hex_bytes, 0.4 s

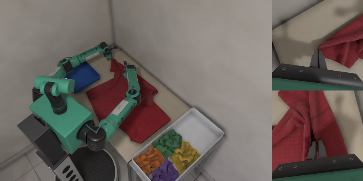R -71 1522 1340, -10 91 39, 80 -16 58, 7. L -230 1488 1539, 23 93 28, 15 25 -96, 2. Base. Camera 1543, 0 79 61, 100 0 0

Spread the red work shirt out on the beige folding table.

8037C07F88047FA801FFF800800800800800800FFF800800800
